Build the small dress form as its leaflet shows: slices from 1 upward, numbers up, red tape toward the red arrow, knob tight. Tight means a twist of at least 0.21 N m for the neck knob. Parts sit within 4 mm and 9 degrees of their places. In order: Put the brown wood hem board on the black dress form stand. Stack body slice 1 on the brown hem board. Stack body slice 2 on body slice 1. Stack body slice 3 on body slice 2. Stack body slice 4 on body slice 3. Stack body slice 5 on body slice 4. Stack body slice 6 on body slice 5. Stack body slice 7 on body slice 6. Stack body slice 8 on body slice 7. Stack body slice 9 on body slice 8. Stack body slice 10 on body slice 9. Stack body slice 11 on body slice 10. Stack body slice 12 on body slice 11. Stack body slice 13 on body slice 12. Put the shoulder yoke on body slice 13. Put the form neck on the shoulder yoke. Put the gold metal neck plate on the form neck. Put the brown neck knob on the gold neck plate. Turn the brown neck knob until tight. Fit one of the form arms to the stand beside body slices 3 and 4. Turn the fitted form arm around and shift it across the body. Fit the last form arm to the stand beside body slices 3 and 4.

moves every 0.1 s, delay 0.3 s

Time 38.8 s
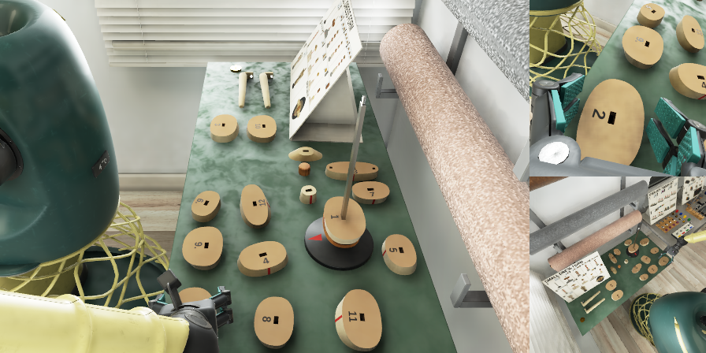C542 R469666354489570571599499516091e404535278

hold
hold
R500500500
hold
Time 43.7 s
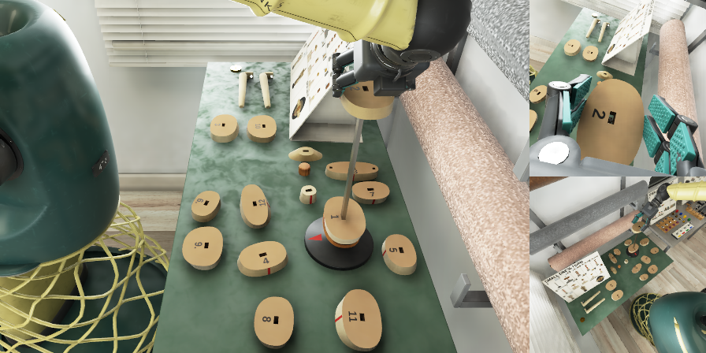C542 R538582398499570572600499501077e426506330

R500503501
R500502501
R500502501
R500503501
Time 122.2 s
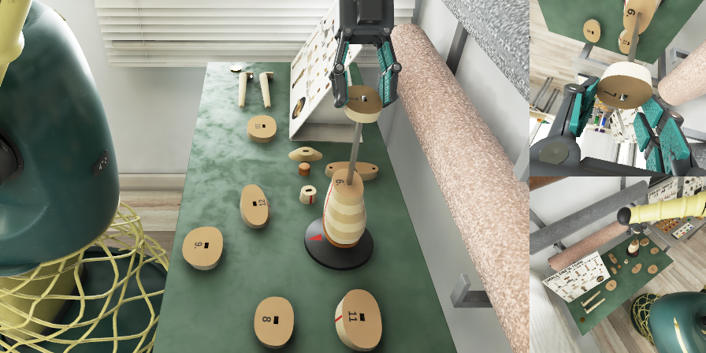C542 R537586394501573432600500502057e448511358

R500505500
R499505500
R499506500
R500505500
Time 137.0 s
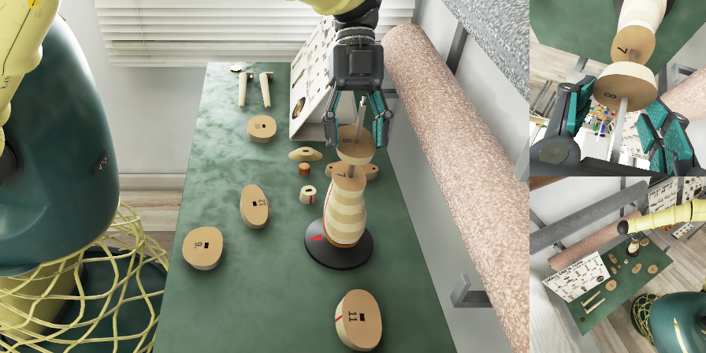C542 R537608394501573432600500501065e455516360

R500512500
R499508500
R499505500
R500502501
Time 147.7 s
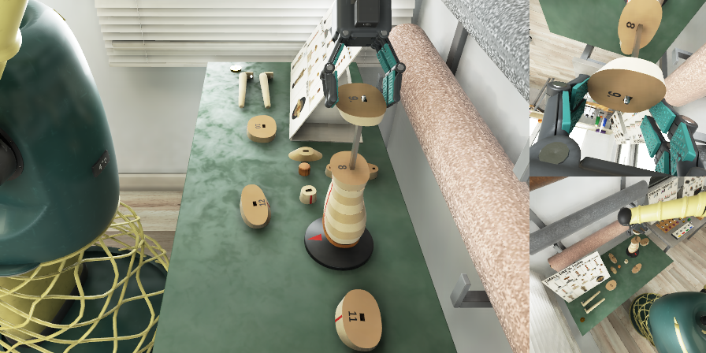C542 R536587393501573432600500501077e447511358

hold
R500502500
R500505501
R500510501
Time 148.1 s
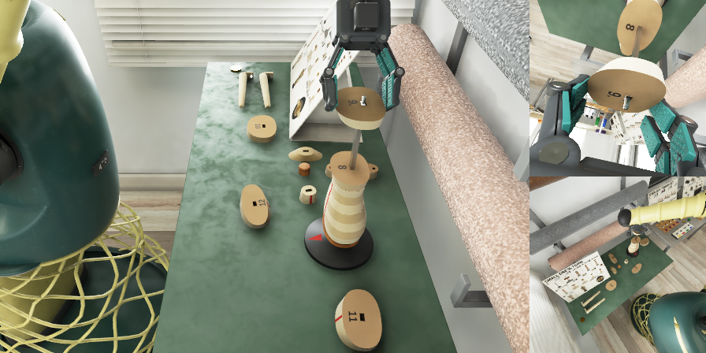C542 R536588393501573432600500501077e448511358

R500513500
R500518500
R500523500
R500525500
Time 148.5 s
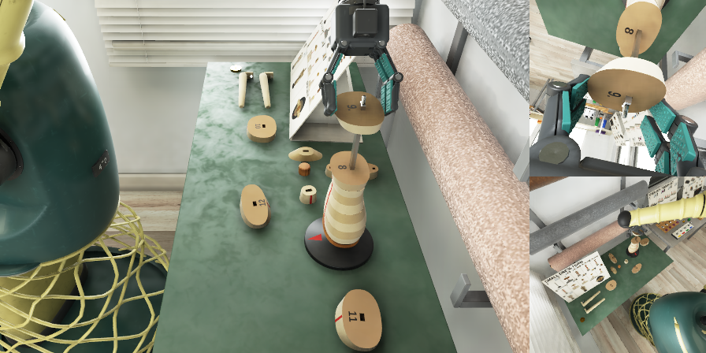C542 R536591393501573432600500501077e448512358

R500525500
R500525500
R500525500
R500522500
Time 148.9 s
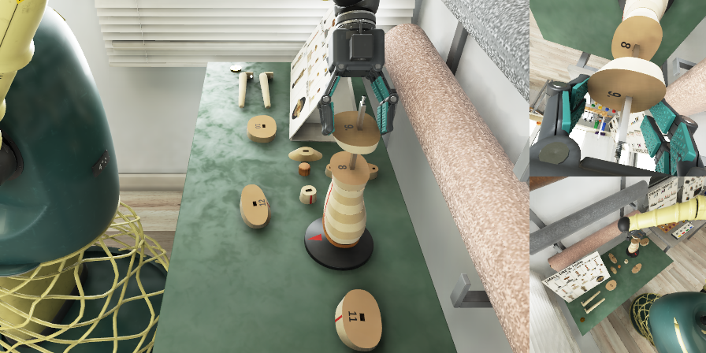C542 R536601393501573432600500501077e452514358

R500518500e506504504
R500514500
R500510501
R500507500
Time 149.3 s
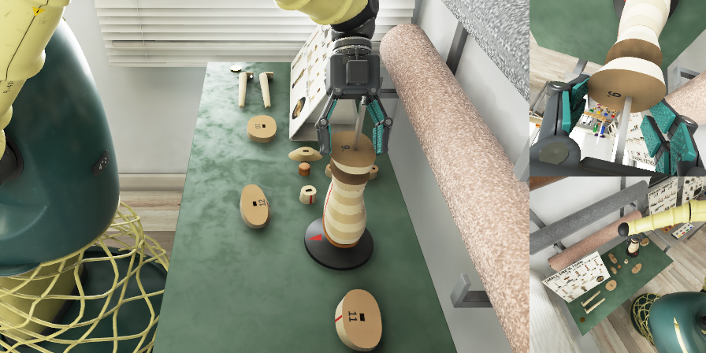C542 R536611393501573432600500501077e456517358

R500504500
R500502500
R500502500
hold
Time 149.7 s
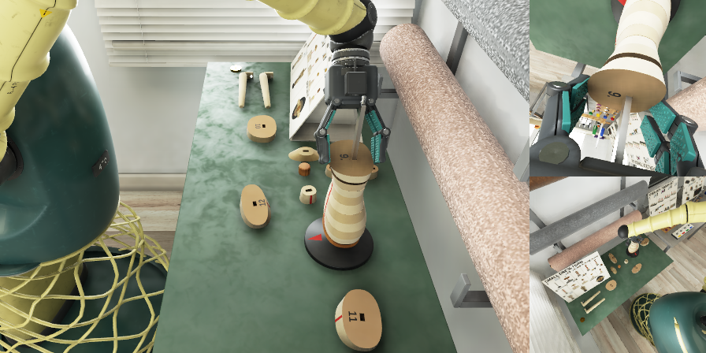C542 R536615393501573432600500501077e457518359

hold
hold
R500500500500500500516
hold
hold
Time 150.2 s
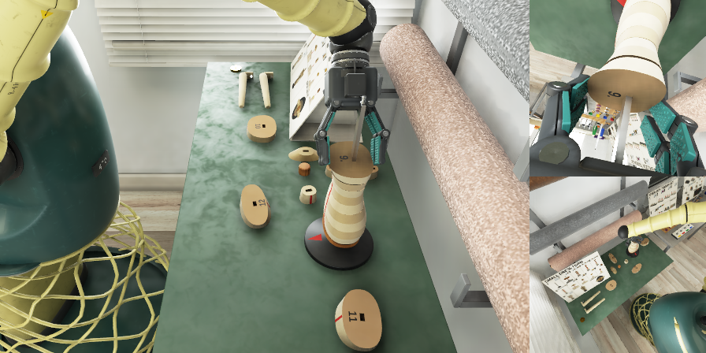C542 R536616393501573432600500501077e457519359

hold
hold
hold
R499498507
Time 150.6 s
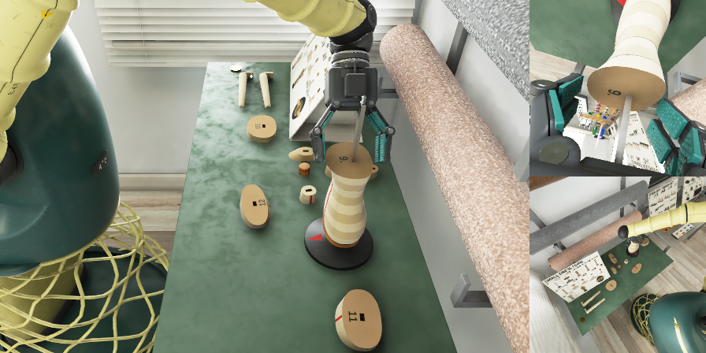C542 R536616393501573432600500501093e457519359

R499496515
R500493526
R498492534
R489494541504500500500
R479498545510500500500
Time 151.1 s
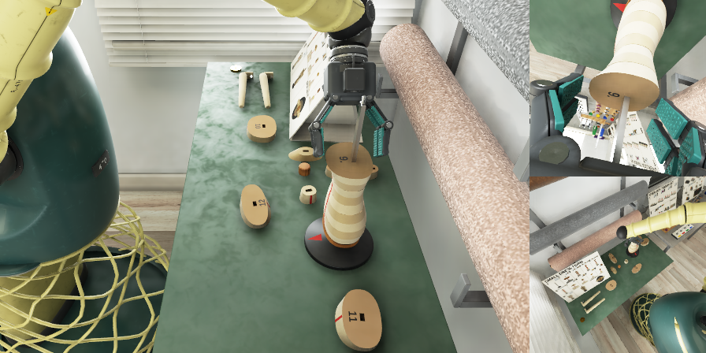C542 R536615397501573432600500501093e458519361

R470502541514500500500
R464506536517500501500
R463509533519500501500e491496476
R465510531520500501500
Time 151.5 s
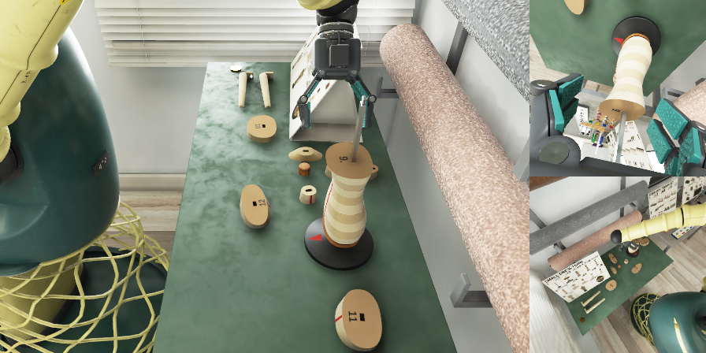C542 R530613415501579439600500501093e458518368

R470511531520500501500
R475512532520500501500
R479513532519500501500
R482513532519500501500
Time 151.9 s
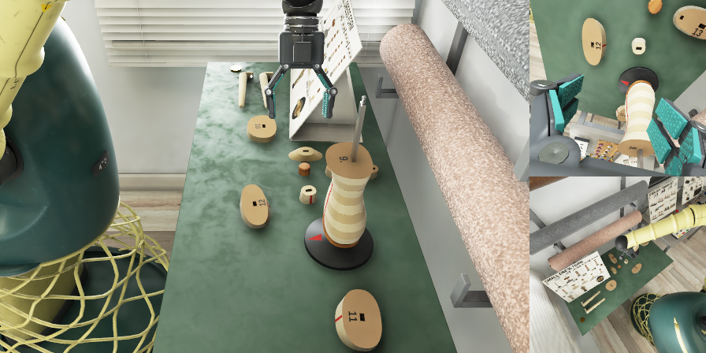C542 R515617430501592462600500502093e455517360

R486514532520499501500
R489514531520499501500
R491514531520500501500e513518481
R493514532520500501500e514520483
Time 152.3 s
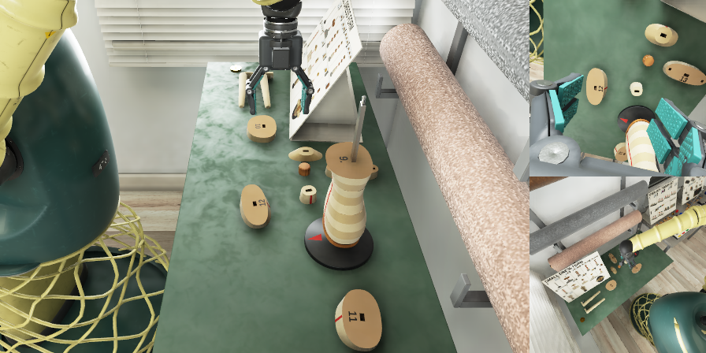C542 R506622444501599488600500502093e457520351

R494514532520500501500e516523483
R496515532520500501500e518526484
R496515533520499501500e519527487
R495516533520499501500
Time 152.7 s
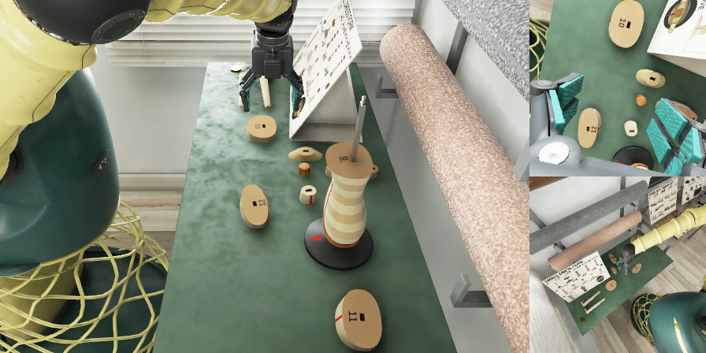C542 R503628457500599515600500503093e462527344

R495517534520500501500
R495519535520500501500
R494523537520500501500
R494528537519500500500
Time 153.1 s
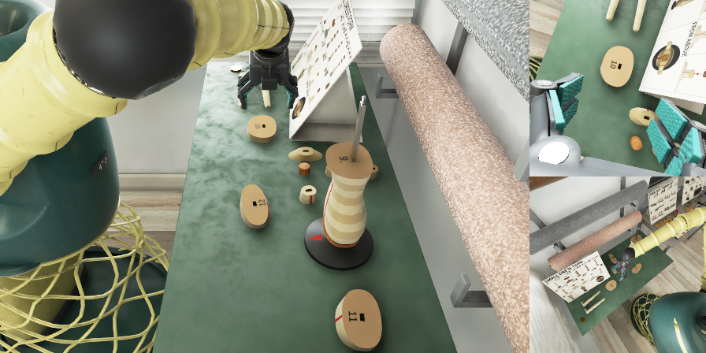C542 R501635472498591542600500504093e470538340

R495536535516500500500e522529516
R495541530513500500500e520526521
R497541518509500500500e516521519
R498537506
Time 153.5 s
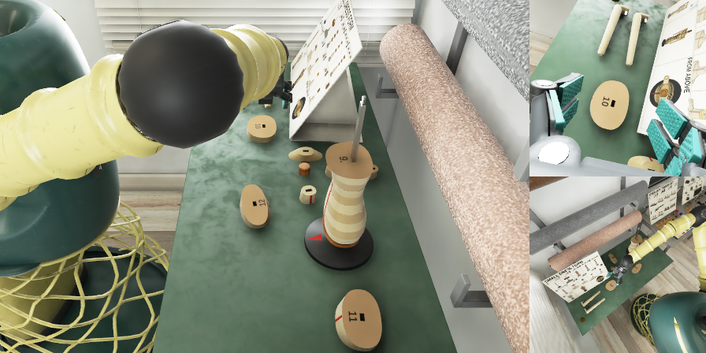C542 R499646488497576564600500504093e480552341

R499528501
R500519500
R500511500
R500507499
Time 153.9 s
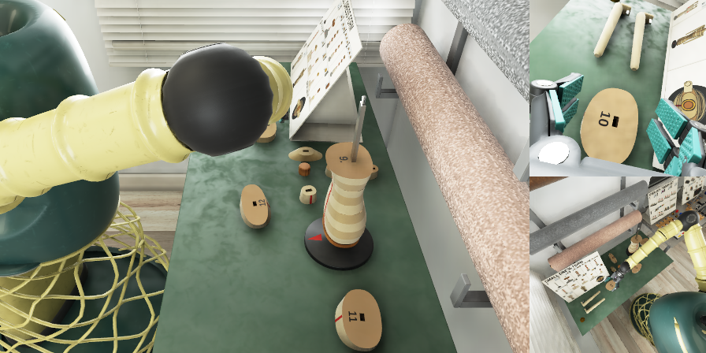C542 R498662494497570572600500505093e487561349

hold
R500501500
hold
hold
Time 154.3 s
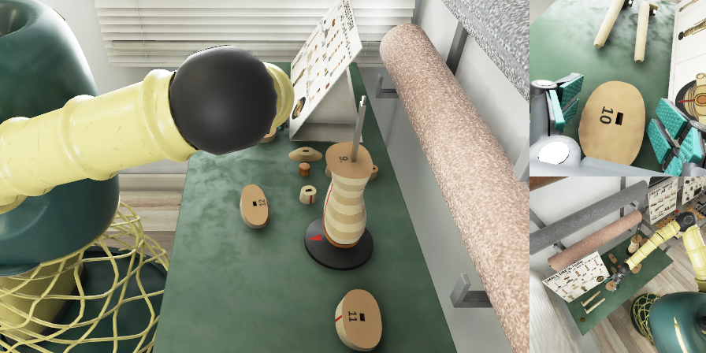C542 R498667494497570572600500504093e489563351

R500500500500500500472
hold
hold
hold
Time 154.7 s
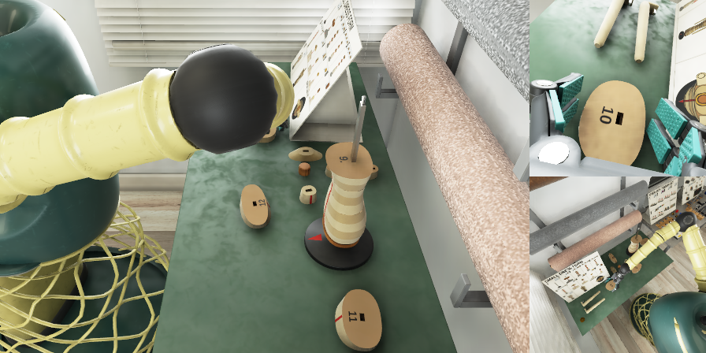C542 R498667494497570572600500504093e489563352

hold
hold
R500493500
R500484500
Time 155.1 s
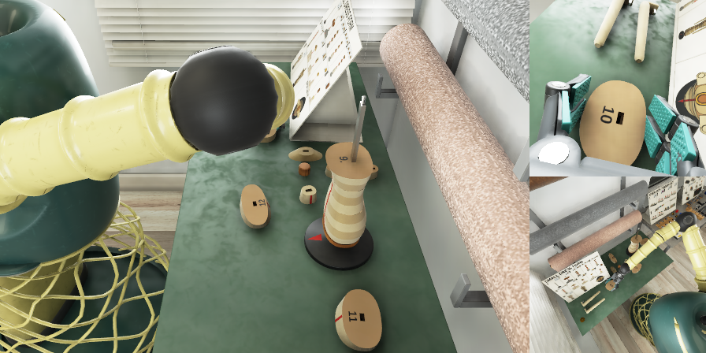C542 R498667494497570572600500504078e489563351

R500473500
R499465499
R501455495e489490478
R503449490e488492471
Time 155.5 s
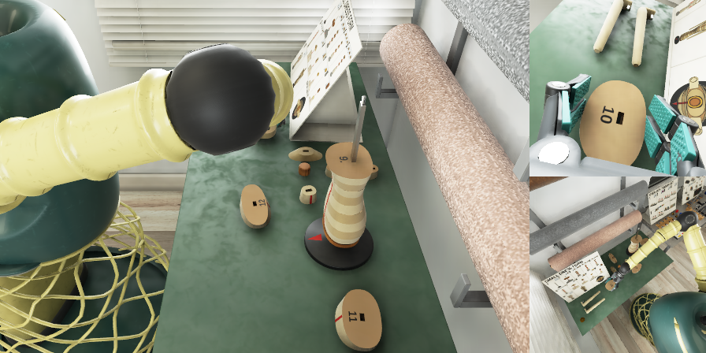C542 R498662494497570572600500504078e488562350

R505448483501500501500e487496465
R507449478e486498463
R507451475500500500500e485500463
R507453474e485500465
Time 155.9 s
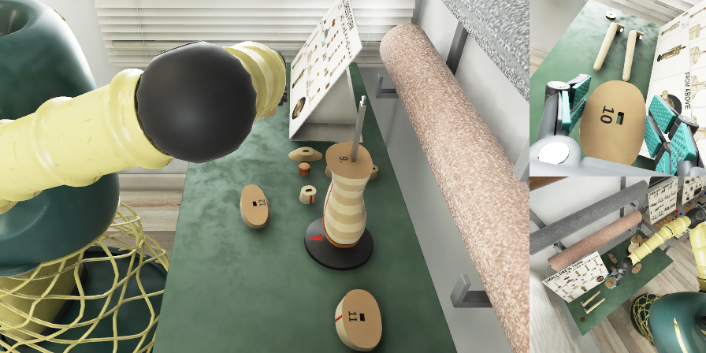C542 R498643491497570572600500504078e483557341

R508455472e484500466
R509455471
R509455470500501501500
R510456470
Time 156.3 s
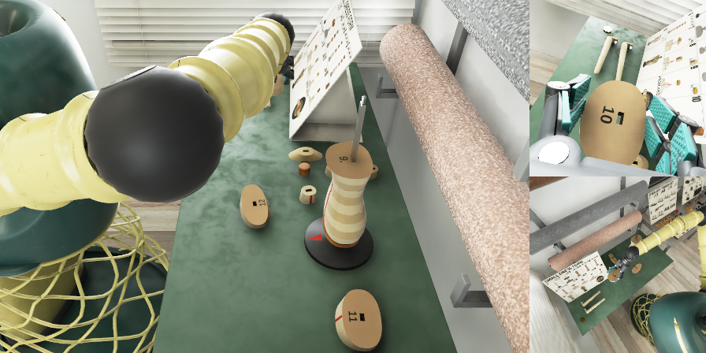C542 R501622480498570572600500504078e476556326

R511457468
R513460465
R515462463e483501475
R516465463500500500500
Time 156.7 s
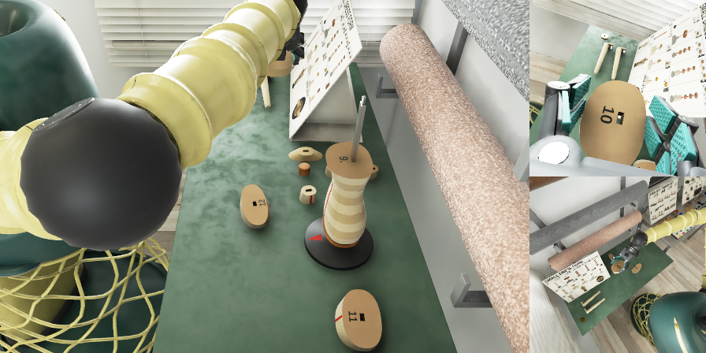C542 R505602467498569572600500502078e469555313

R518468461500501500500
R519473458
R521476456
R523479455
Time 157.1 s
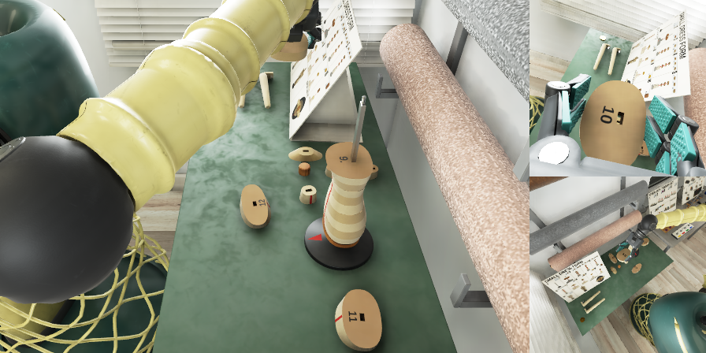C542 R511586451498569572600500502078e461556302

R524482454
R525485453500501500500
R525490452
R525495451
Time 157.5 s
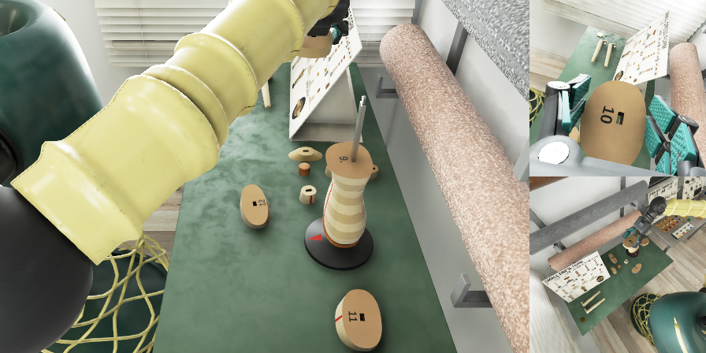C542 R520576431499569572600500502078e456560293

R524503451e491511486
R522510454
R517515467499500500500
R511516481
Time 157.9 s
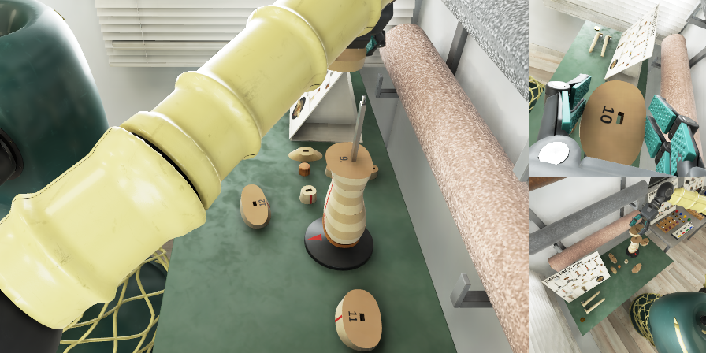C542 R530572410499569573600500501078e451565286

R505512493
R501508498
R500505500
hold
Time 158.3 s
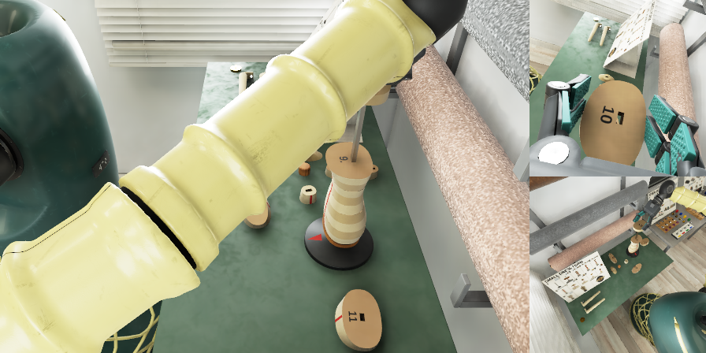C542 R536578397499569572600500501078e449570281

hold
hold
hold
hold
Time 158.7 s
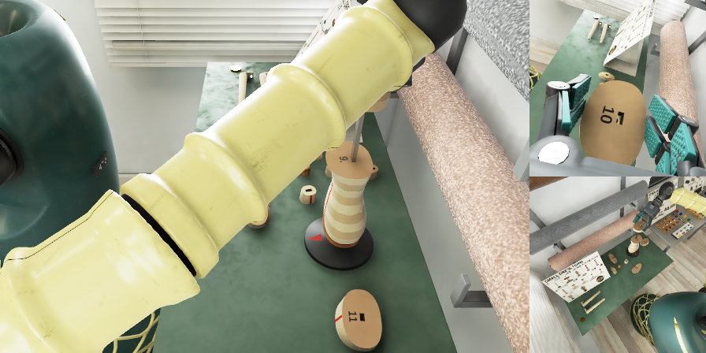C542 R536580397499569572600500501078e448571280

R500500501
R500501501
R499502501
R499502500
R500502500
R500503501
R500504501
R500504500
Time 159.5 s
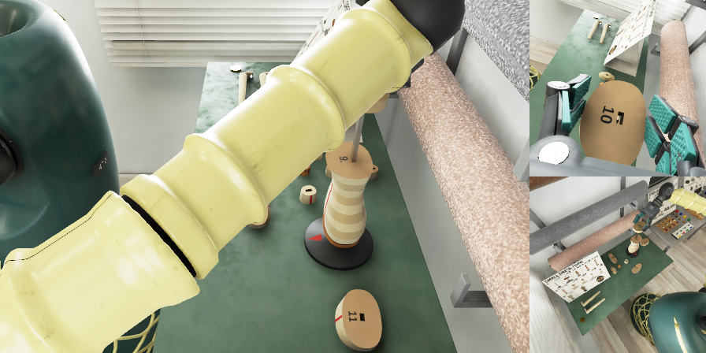C542 R536580397499569572600500501078e448571280

R500504500
R500504500
R500503501
R500502500
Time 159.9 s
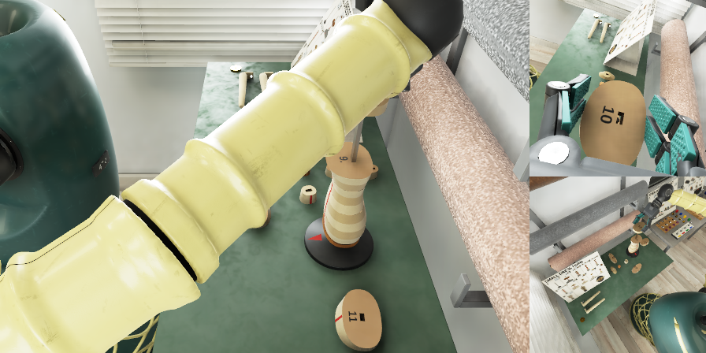C542 R536582397499569572600500501078e448572280

R500502500
R499503500
R499503501
R500503501
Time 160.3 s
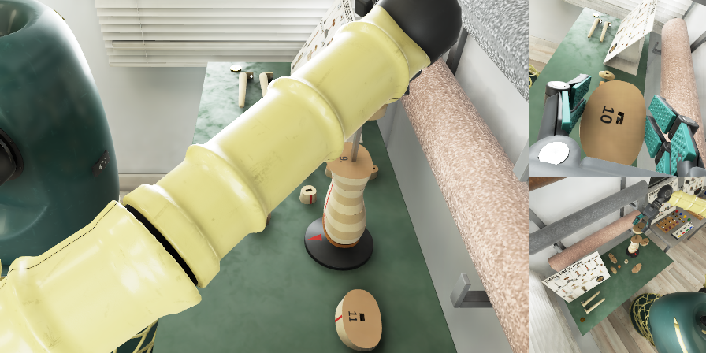C542 R536583397499569572600500501078e449573279

R500503500
R500504500
R500504500
R500505501
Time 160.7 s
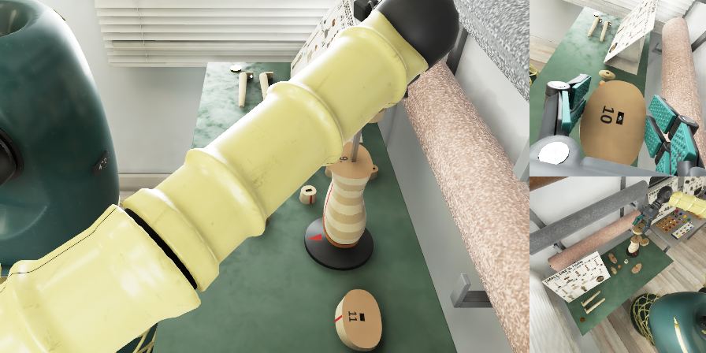C542 R536585397499569572600500501078e448573279

R500505501
R499505500
R499503500
hold
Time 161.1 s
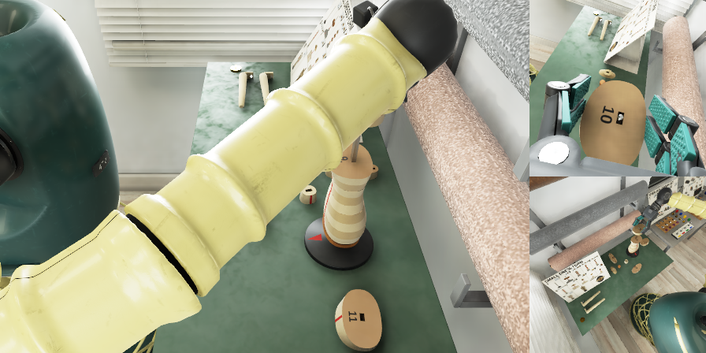C542 R536587397499569572600500501078e448574279

hold
R500502501
R500506501
R500510501
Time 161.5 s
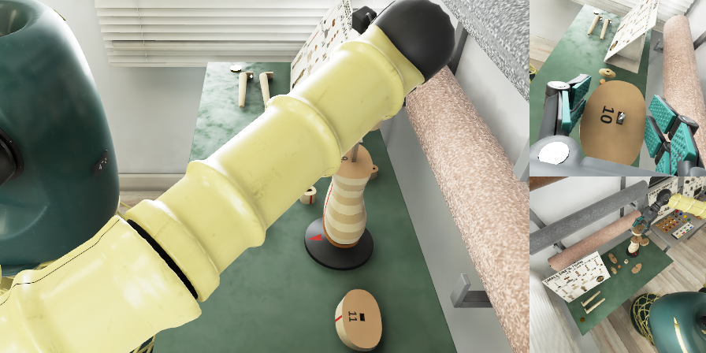C542 R536588397499569572600500501078e448575278

R500513500
R500519500
R500524501
R500527500
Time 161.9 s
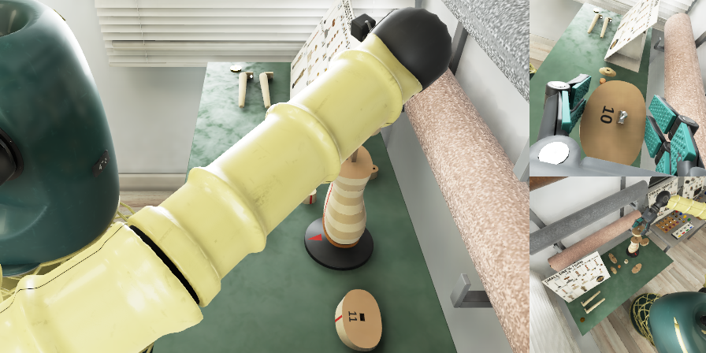C542 R536591397499569572600500501078e448576278

R500526500
R500523500
R500519501
R500514500
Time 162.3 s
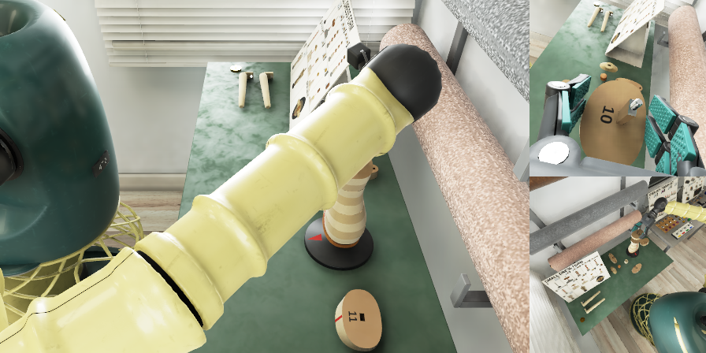C542 R536602397499570572600500501078e448580276

R500510500
R500507501
R500505501
R500503500
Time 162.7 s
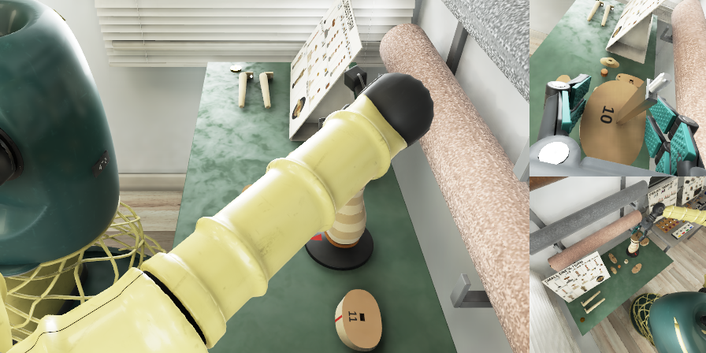C542 R536609397499569572600500501078e449584275

hold
hold
hold
R500500501500500500514
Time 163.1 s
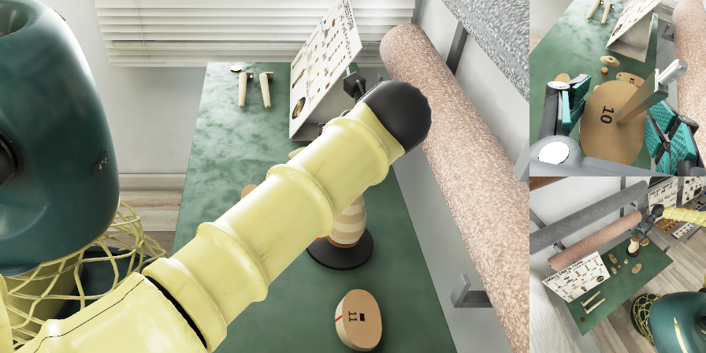C542 R536611397499569572600500501078e449585275

R500500501500500500512
hold
hold
hold
hold
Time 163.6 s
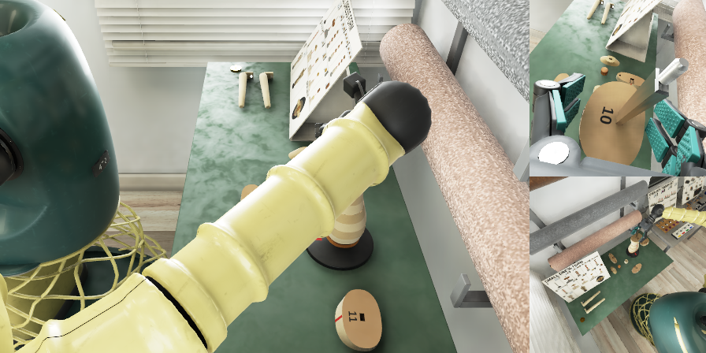C542 R536611397499569572600500501090e449585275

R500499494
R500498486
R500496477
R501496469
R501497460
R502500455498500500500
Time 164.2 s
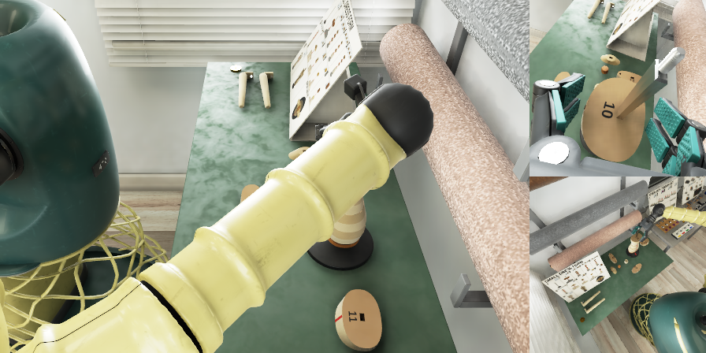C542 R536611395499569572600500501090e447585274

R503512457495500500500
R504525463492501500500
R505537471490502501500
R505542476488503500500
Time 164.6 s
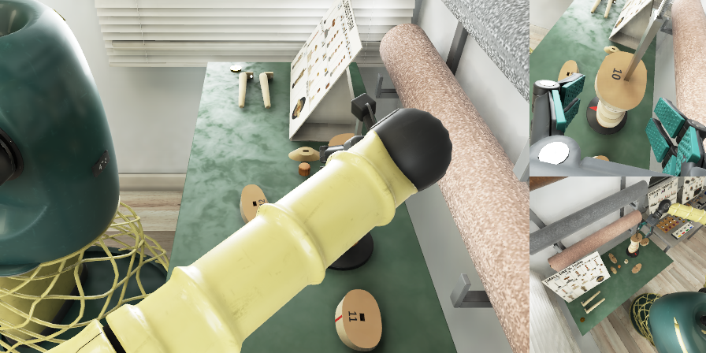C542 R537610378499570571600500501090e440588268

R505545481487503500500
R504545484487502500500
R504547486488502500500
R504548486489502500500
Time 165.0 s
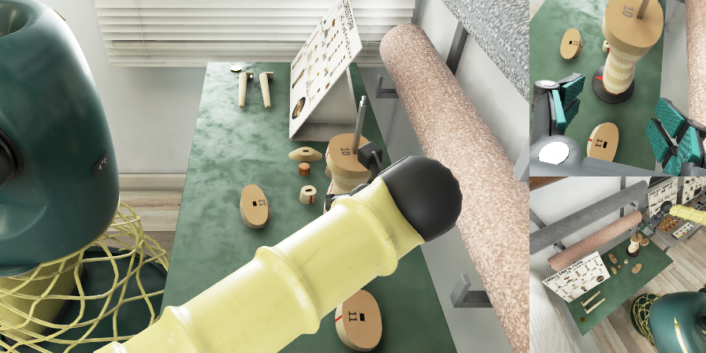C542 R539624364501579562600500498090e436590265

R503548488491502500500
R502546491493502500500
R501541495495501500500
R501533499
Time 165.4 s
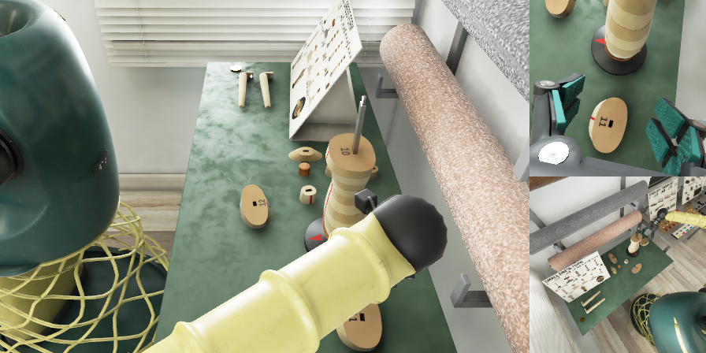C542 R540645357502588547600500495090e437591266

R500524501
R499517501
R499510500
R500505500
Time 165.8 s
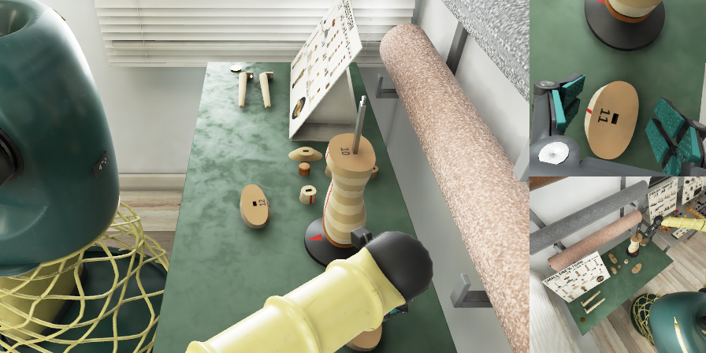C542 R541662355503591541600500494090e439595266

R500502501
hold
hold
hold
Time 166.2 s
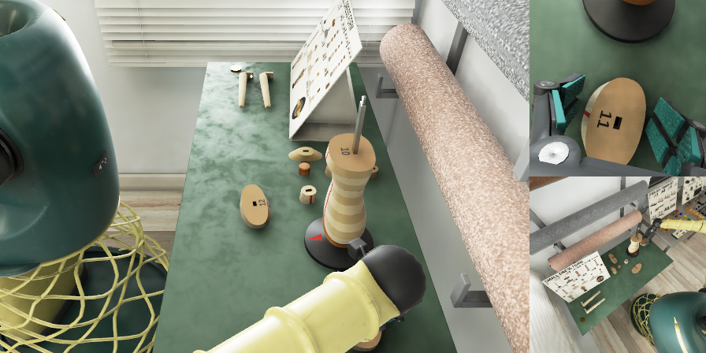C542 R541668355503591541600500494090e440597266

R500500500500500500472
hold
hold
hold
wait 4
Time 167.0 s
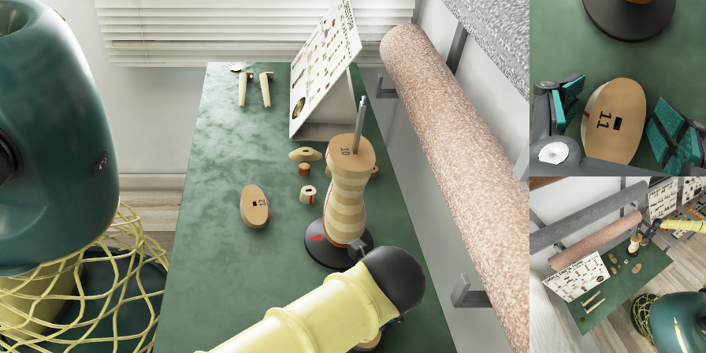C542 R541668355503591541600500494090e440598266

hold
hold
R500493501
R500485501
R500474501
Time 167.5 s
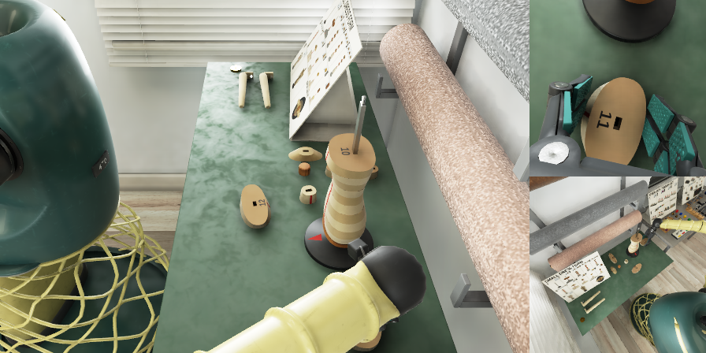C542 R541668355503591541600500494075e440597266

R500465501
R500456503
R499450506
R499448508499499501500
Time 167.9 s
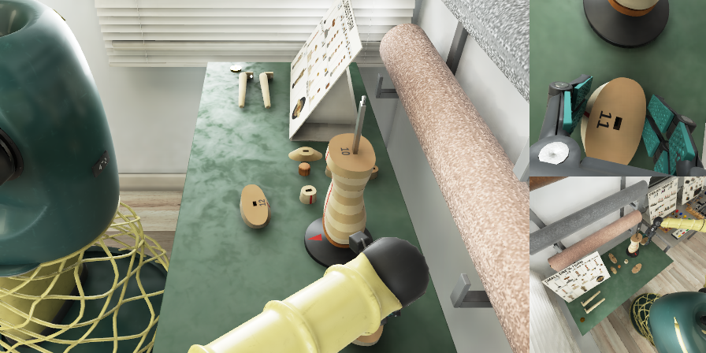C542 R541662355503591541600500493075e439595266

R500447509500498501500
R500448509
R499448509500499500500
R499448510500499500500
